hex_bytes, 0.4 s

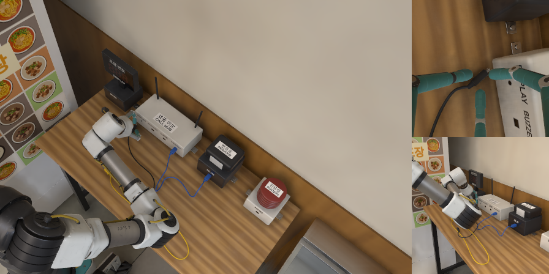R -163 1307 798, 15 84 52, 95 -27 16, 26, tips 0 -19 200, 17 10 199, -17 10 199. Base. Camera 1335, 9 86 51, 99 -10 0

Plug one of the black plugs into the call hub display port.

7D67F086D7F981D800DD58008078007FE7FE8008027FE800800800800
